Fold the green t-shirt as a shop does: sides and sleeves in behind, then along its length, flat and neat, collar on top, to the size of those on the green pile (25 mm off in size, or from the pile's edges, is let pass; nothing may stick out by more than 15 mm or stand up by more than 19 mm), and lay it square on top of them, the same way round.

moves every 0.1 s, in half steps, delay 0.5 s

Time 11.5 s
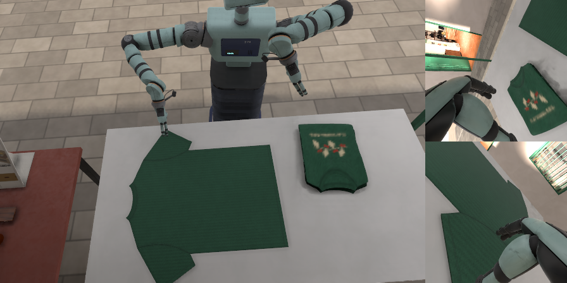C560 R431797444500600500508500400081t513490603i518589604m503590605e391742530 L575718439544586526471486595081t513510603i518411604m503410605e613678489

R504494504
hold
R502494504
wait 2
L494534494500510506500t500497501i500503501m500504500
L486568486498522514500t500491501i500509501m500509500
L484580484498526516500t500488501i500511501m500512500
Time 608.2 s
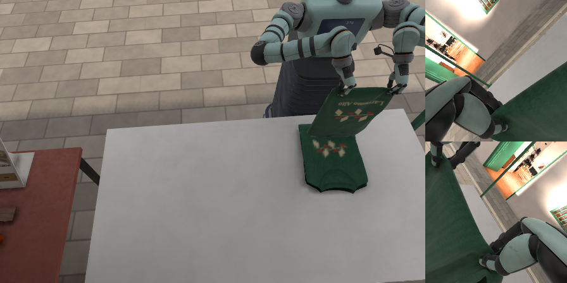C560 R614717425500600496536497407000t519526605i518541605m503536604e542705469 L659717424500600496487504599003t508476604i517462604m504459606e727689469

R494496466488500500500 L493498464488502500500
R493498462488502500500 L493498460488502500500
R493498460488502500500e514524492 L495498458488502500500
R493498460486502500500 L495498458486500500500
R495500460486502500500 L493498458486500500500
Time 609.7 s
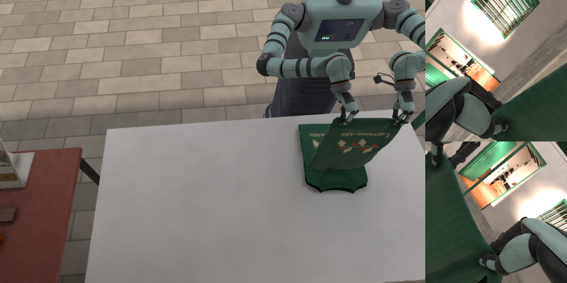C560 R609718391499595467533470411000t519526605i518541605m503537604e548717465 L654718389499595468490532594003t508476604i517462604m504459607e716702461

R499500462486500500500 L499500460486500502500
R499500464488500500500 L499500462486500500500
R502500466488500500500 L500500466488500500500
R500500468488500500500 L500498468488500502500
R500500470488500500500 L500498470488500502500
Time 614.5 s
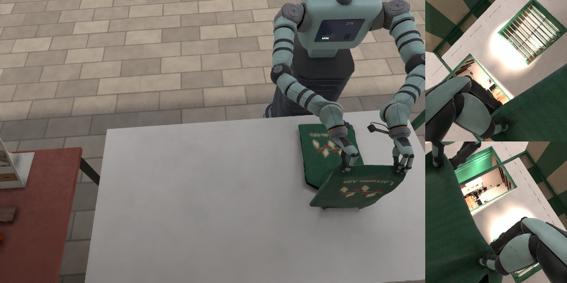C560 R607733353497577436534440428000t519527605i518542605m503537604e564727461 L652733351497576435490564576003t508476604i517462604m504459607e696716457

R500508526514500500500 L502508526514500500500
R500504528516500500500 L502504528516500500500
R502500528518500500500 L502502528518500500500
R502500528520500500500 L502500528520500500500
R502500526520500500500 L502500528520500500500
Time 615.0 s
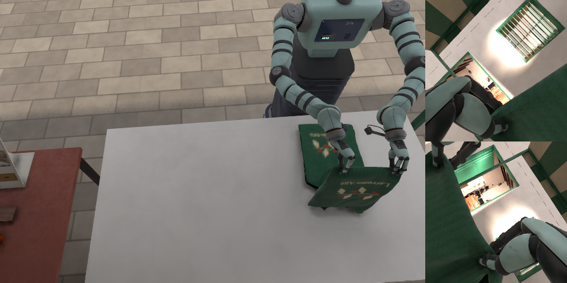C560 R607740355497579438534443426000t519527605i518542605m503537604e563731462 L652740353497578438490562578003t508476604i517462604m504459607e697719457

R502500526520500500500 L500498526520500500500
R500498526520500500500 L500498526520500500500
R500498526520500500500 L502498526520500500500
R500498524518500498500 L502498524520500500500
R500498522518500498500e504482496 L502498522518500500500
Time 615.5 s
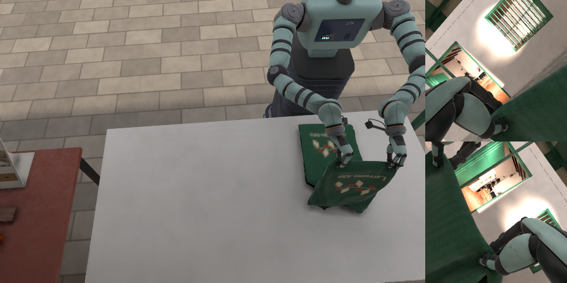C560 R608742362498588452534455417000t519527605i518541605m503537604e560730462 L652742360498587452490548587003t508476604i517462604m504459607e701718457

R500498522516500500500 L500498522516500500500
R500498522514500500500 L500498522514500500500
R500498520514500500500 L502498522514500500500
R502498520512500500500 L502498520512500500500
R502498518510500500500 L502498518510500500500
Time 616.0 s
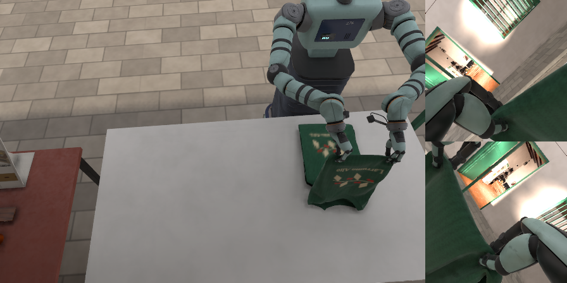C560 R608743368499595468533470410000t519526605i518541605m503536604e560728462 L652743366498595469490531595003t508476604i517462604m504459607e702716457

R500498516510500500500 L502498516508500500500
R500498514508500500500 L500498514508500500500
R500498514506500500500 L500498514506500500500
hold
L502496506502500500500
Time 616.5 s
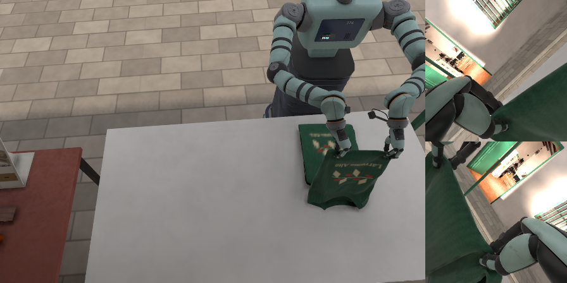C560 R608744373499598480533482407000t519526605i518541605m503536604e560725462 L653744371499598481490519598003t508476604i517462604m504459606e702715457

hold
hold
hold
L500496504
hold
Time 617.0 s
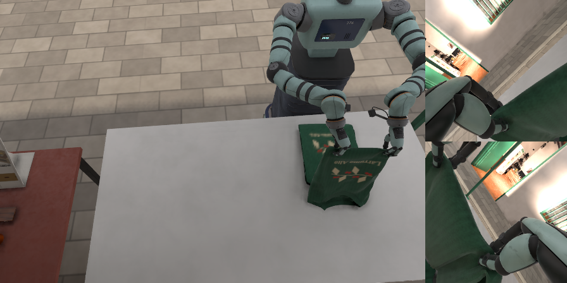C560 R608744376499599486533487407000t519526605i518541605m503536604e559725462 L653744374499599485491514598003t508476604i517462604m504459606e703715457

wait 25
B497500500
B487500500
B474500500
B467500500
B471500500
R500492510 B484500500
hold
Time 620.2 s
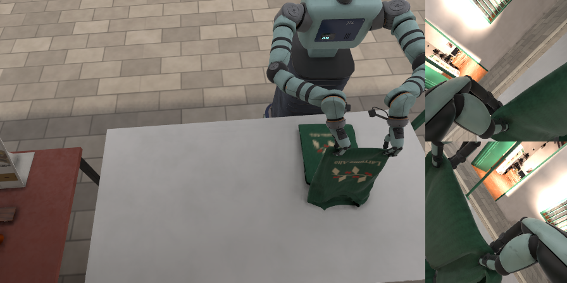C560 R608744376500599486533487407000t519526605i518541605m503536604e559725462 L653744374499599486491514599003t508476604i517462604m504459606e703715458

hold
hold
hold
hold
hold
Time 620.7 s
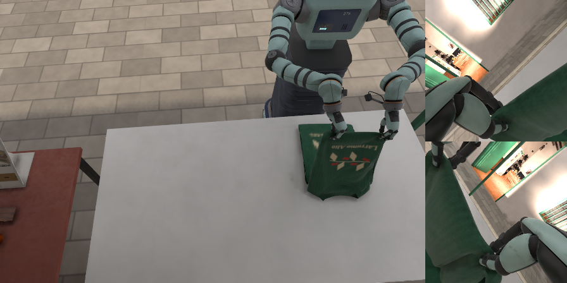C560 R609742393499599484533485407000t519526605i518541605m503536604e559725475 L653742391499599485491515598003t508476604i517462604m504459606e703714471

hold
hold
hold
hold
hold
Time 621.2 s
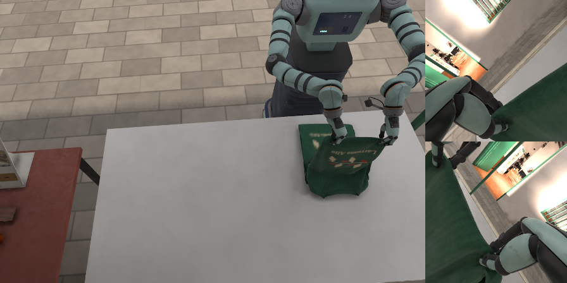C560 R609744389499599486533487407000t519526605i518541605m503536604e559725475 L653744386499599486491514599003t508476604i517462604m504459606e703715471

R500498514500500500500 L502498514
R500504520502500500500 L502504520502500498500
R500508520 L500508520
R500512518504500500500 L502510520504500500500
R502512520 L502512520
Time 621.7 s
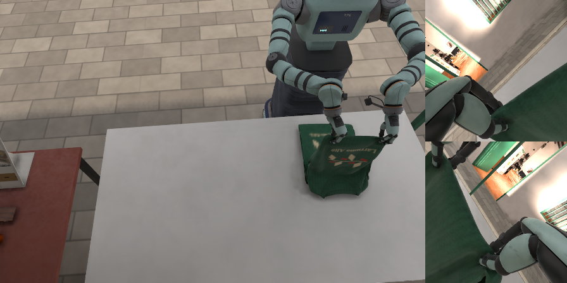C560 R609744389499599486533487407000t519526605i518541605m503536604e560725475 L653744387499599486490514599003t508476604i517462604m504459606e703715471

R502512522504500500500 L502512522504500500500
R502512524 L502514526
R500512526502500500500 L500512526502500500500
R500514528504500500500 L502512526504500500500
R500514528 L502514528
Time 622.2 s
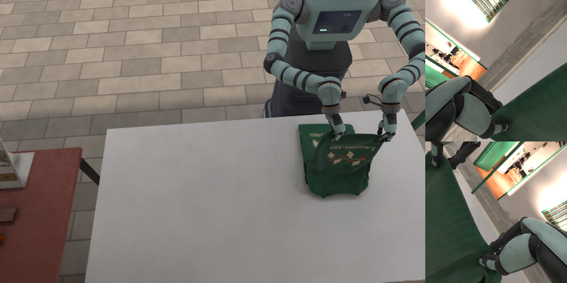C560 R609747393500599488533488406000t519526605i518541605m503536604e557727476 L653746391500599488491512599003t508476604i517462604m504459606e705716471

R500514526 L500516528
R502516526504500500500 L502514528502500500500
R502514528 L502514528504500500500
R500514528 L502514528504500500500
R500514528502500500500 L500514528
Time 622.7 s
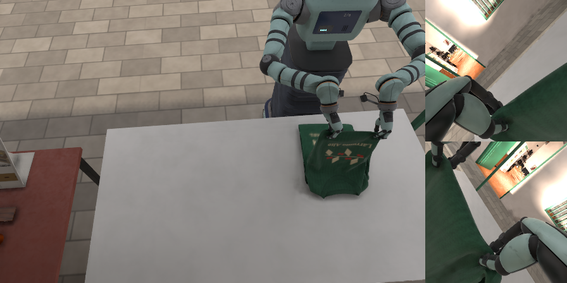C560 R609751399500600490533491406000t519526605i518541605m503536604e554730478 L654751397500600490491510599003t508476604i517462604m504459606e709719472

R502514528504500500500 L500514526504500500500
R502514526504500500500 L502514526
R500512524504500500500 L502514526
R500512524 L502514524504500500500
R500512524502500500500 L502512524
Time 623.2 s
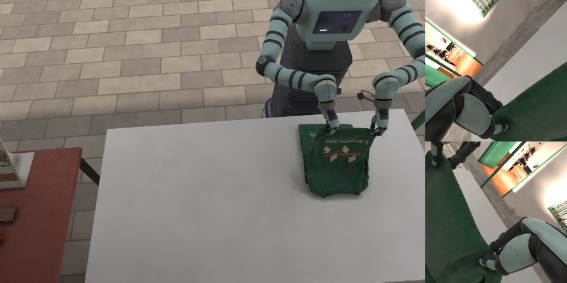C560 R609756406500600492533492406000t519526605i518541605m503536604e550734480 L654756404500600492491508599003t508476604i517462604m504459606e714722473

R500512522502500500500 L500510522
R500510522504500500500 L500508520502500500500
R500508520 L500508520
R500506516 L500508518502500500500
R500502510
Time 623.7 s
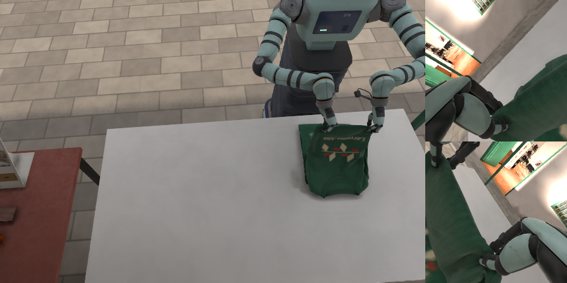C560 R610761412500600495533495406000t519526605i518541605m503536604e547737483 L654761410500600495491505599003t508476604i517462604m504459606e717724474

L500498504502500500500
hold
hold
hold
hold
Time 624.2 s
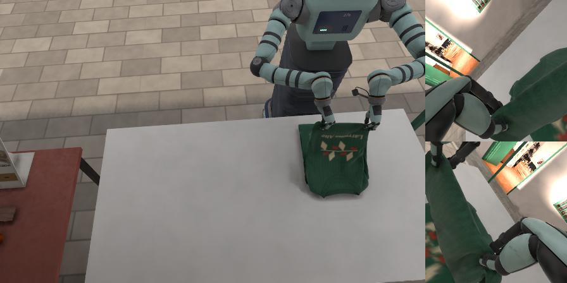C560 R610764417500600496533497406000t519526605i518541605m503536604e545739484 L654764415500600496491504599003t508476604i517462604m504459606e719726475

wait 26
R502498510 L502498510
R502500518502498500500 L502498518
R500500522 L500500522
R500502522500500500500 L500502524
R500506522 L500506522
R500512522 L500512522
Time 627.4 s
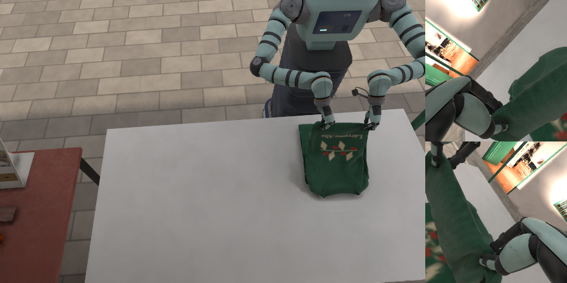C560 R610764417500600497533497406000t519526605i518541605m503536604e544739485 L654764415500600497491503600003t508476604i517462604m504459606e719726475

R500516522 L500516522
R500516520 L502516520
R500516520 L500516520
R500518520 L500518520
R502516520 L500518520
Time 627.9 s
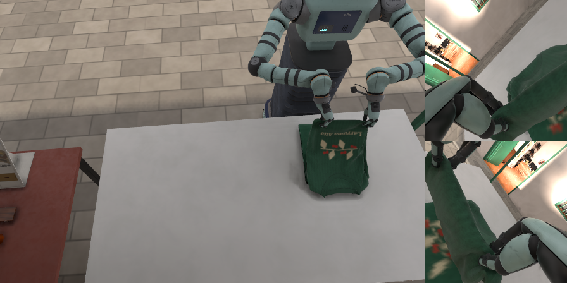C560 R610766422500600497533497406000t519526605i518541605m503536604e542741486 L655766420500600497491503600003t508476604i517462604m504459606e721727476

R500516518 L502516518
R500516518 L500514518498500502500
R500514518498500500500 L500514518
R500512516 L500512516498500500500e502504502
R500508512498500500500 L500508512
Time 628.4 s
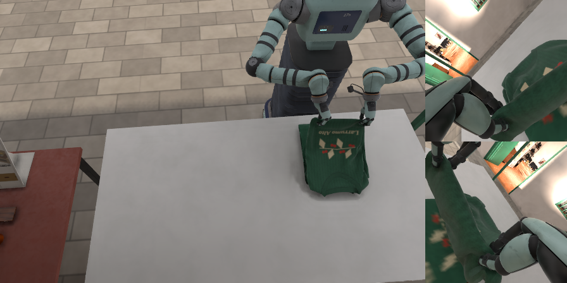C560 R610771427500600497533497406000t519526605i518541605m503536604e540744489 L655771425500600497491503600003t508476604i517462604m504459606e723730477

R500504508 L500504508
hold
hold
L502496502498500500500
hold
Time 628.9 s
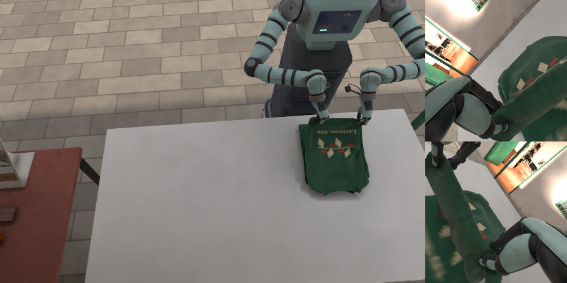C560 R610776432500600496533496406000t519526605i518541605m503536604e539747492 L655776430499600495491504599003t508476604i517462604m504459606e724733479

hold
hold
hold
hold
hold
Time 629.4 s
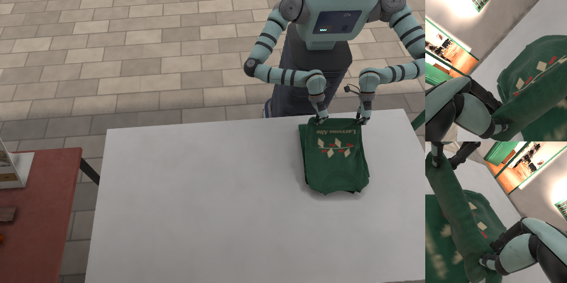C560 R610777432500600496533496406000t519526605i518541605m503536604e538748492 L655777430500600495491505599003t508476604i517462604m504459606e725733479

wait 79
R500504508496500500500 L500504508
R500510514494500500500 L500512514498500500500
R500514518496500500500 L498516518496500500500
R500518520496500500500 L500516520496500500500
R500520522494502500500 L500520520496500500500
R500522522494502500500 L500522520494500500500
R500524522494500500500 L500522520494500500500
R500524522494500502500 L500524520494500500500
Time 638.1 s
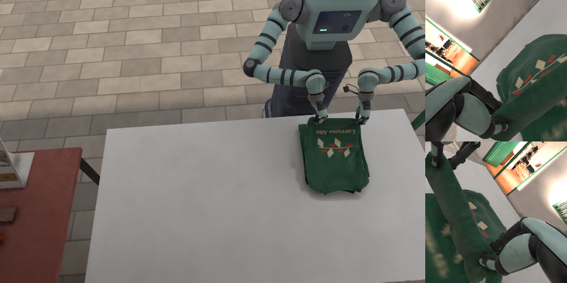C560 R610779434500600493533493406000t519526605i518541605m503536604e538749493 L655779432500600494491506599003t508476604i517462604m504459606e725734479

R498524522494500500500 L500524520494500500500
R500522520494500500500 L500524520494502500500
R500522520494500500500 L500522520494502500500
R500522518494502500500 L500520518494500500500
R500518516 L500518516494500500500
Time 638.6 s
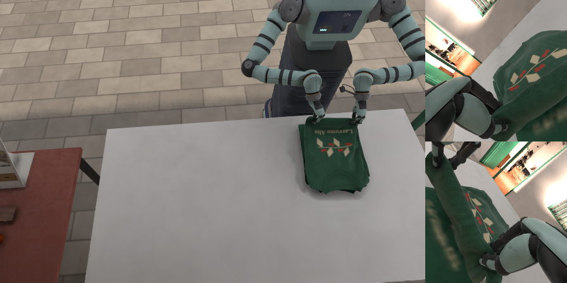C560 R610786439499599488533489406000t519526605i518541605m503536604e536755498 L655786437499599489491511599003t508476604i517462604m504459606e726739481

R500514514496500500500 L500514514496500500500
R500506508 L500506508
R500500504 L500500504498500502500
hold
L500498502500500500500
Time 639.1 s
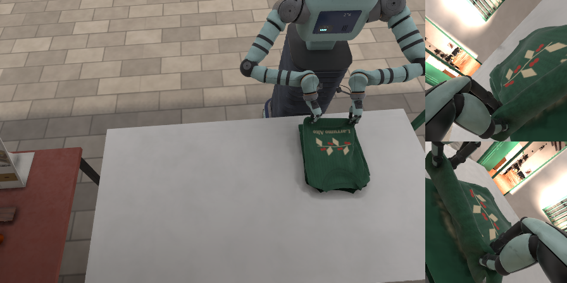C560 R610793444499598482532484407000t519526605i518541605m503536604e535760504 L655793441499599483491517598003t508476604i517462604m504459606e727745484

hold
hold
hold
hold
hold
hold
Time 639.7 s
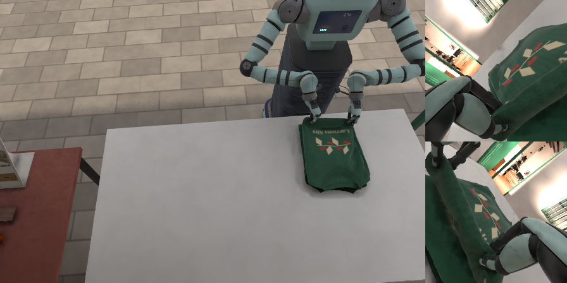C560 R610795445499598481532482407000t519526605i518541605m503536604e535762506 L654795442499598481492519598003t508476604i517462604m504459606e727747485

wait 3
R500500504498500500500 L500498504498500500500
R500502504496500502500 L502502504494500500500
R500504506492500502500 L502504506492500500500e500502500
R500506506492500500500 L500506508492500500500
R500506506490500500500 L500506508492500500500
R500508508490500500500 L500508508490500500500
R500510508490500500500 L500510508488500500500
R500510510488500500500 L500510508488500500500
R500510510486500500500 L502510508488500500500
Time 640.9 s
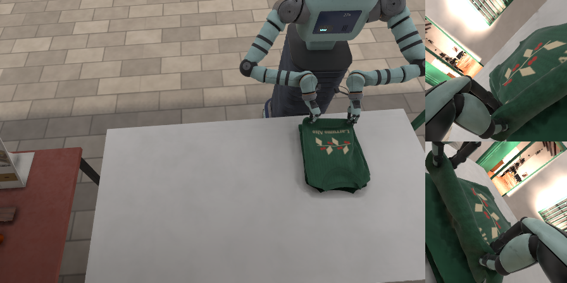C560 R610796445498597477532479408000t519526605i518541605m503536604e535763507 L655796443499597477492523597003t508476604i517462604m504459606e727748485

R500510510486500500500 L502510508488500500500
R500510510488500502500 L500512510488500502500
R500512510488500502500 L500512512486500502500
R500512510488500500500 L500510510486500500500
R500510510488500500500 L500510510488500500500
